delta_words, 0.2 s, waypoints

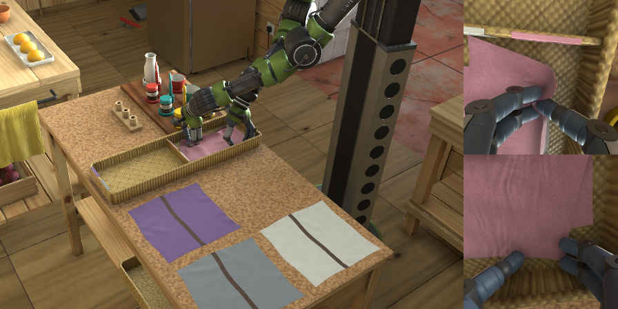R 70 1159 1555, 10 99 -6, 82 -5 56, 37, tips 0 -26 145, 12 28 147, -12 28 147. L -108 1153 1548, -8 99 6, -57 -10 82, 0, tips 0 4 141, 12 -7 144, -12 -7 144. Base. Camera 1183, 2 61 79, 100 -3 0

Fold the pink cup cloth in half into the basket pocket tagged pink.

R down 2 tipaway 0 close 13t500509498i500492499m500492498 L left 1 open 1t500488494i500509496m500511495 B500500500
